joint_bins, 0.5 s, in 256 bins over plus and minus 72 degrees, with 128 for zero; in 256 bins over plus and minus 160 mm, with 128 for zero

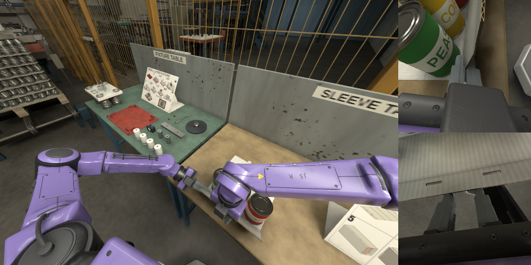R joints 123 13 66 120 96 72 91, 312 22 969, -5 2 -100, -31 -95 0, 32. L joints 80 70 68 115 -22 -39 -121, 410 119 881, 3 -87 -49, -81 27 -53, 5. Torso joints 757. Base. Camera 128 32 1481, 70 29 -66, 38 -92 0

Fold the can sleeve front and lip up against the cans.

127 129 121 122 125 126 122 86 128 128 128 128 128 128 128 1 128 128 128 128
